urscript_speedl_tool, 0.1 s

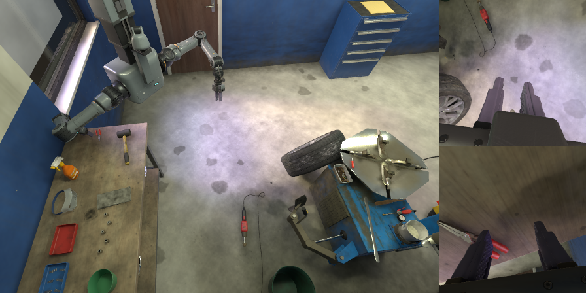R -1068 1388 1032, 5 96 29, -99 0 17, 58. L -10 1248 1284, 3 91 -42, -78 28 56, 26. Base. Camera 1571, 0 84 55, 100 0 0

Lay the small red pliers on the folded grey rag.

speedl(in_tool([-0.040, -0.060, 0.009, -0.18, 0.00, -0.58]), a=5) # right
rq_move(98) # right
speedl(in_tool([0.000, 0.000, 0.000, 0.00, 0.00, 0.00]), a=5) # left
rq_move(184) # left
set_base([0.000, 0.000, 0.00])
